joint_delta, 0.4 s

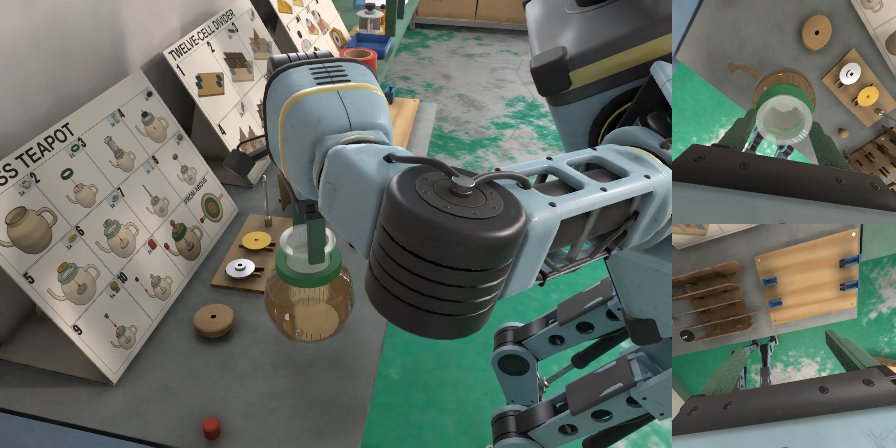R joints 8 128 32 111 125 -83 36, 434 -342 1073, 0 0 -100, 0 -100 0, 110. L joints 134 54 -97 116 -81 90 -89, 457 248 959, 0 0 -100, 50 -87 0, 73. Torso joints 379. Base. Camera 283 830 1409, 19 -79 -58, -97 -23 0

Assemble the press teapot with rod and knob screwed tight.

L475502492505474480502494 B500500500
